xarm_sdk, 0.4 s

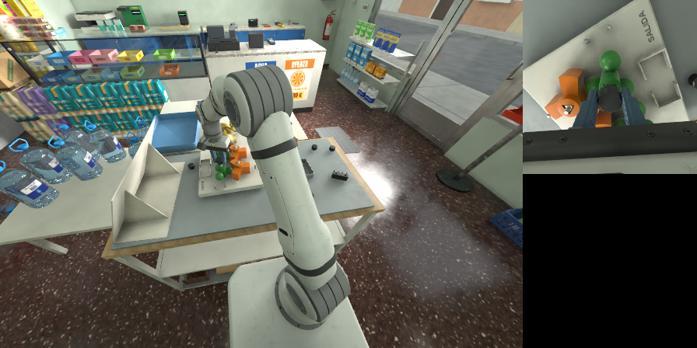R 586 215 145, 0 0 -100, 38 92 0, 31. Base. Camera 1 136 678, 66 -12 -74, -18 -98 0
arm.set_servo_cartesian([585.7, 215.3, 144.8, -179.7, -0.1, 157.4])
arm.set_gripper_position(238)
base.move(0.0, 0.0, 0.0)

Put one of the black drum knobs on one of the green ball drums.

arm.set_servo_cartesian([585.3, 215.4, 133.4, -179.8, 0.3, 157.3])
arm.set_gripper_position(127)
